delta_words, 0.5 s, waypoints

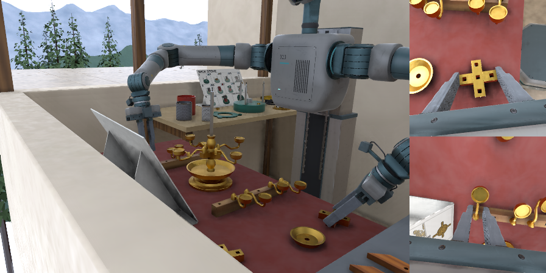R -213 382 1205, 15 97 -21, 81 0 59, 22. L 366 443 812, -49 80 35, 59 0 81, 80. Base. Camera 463, 0 26 96, 100 -1 0

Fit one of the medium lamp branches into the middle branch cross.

R right 0 L left 6 up 53 away 5 tipaway 0 close 10 B500500500
